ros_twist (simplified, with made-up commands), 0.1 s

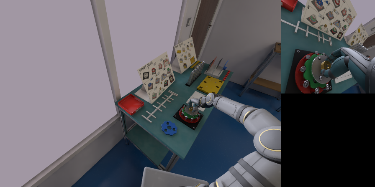R 564 -66 888, -3 -2 -100, 94 33 -3, 25, tips 11 21 104, 18 58 105, 3 59 105. Base. Camera 20 175 1483, 72 15 -68, 20 -98 0

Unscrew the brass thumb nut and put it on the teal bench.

twist: {linear: {x: 0.003, y: -0.002, z: 0.004}, angular: {x: 0.00, y: 0.01, z: 2.17}}
gripper: {position: 0.010}
thumb: {thumb_x: 0.000, thumb_y: 0.000, thumb_z: 0.000}
index: {index_x: 0.000, index_y: 0.000, index_z: 0.000}
middle: {middle_x: 0.000, middle_y: 0.000, middle_z: 0.000}
cmd_vel: {linear: {x: 0.000, y: 0.000}, angular: {z: 0.00}}
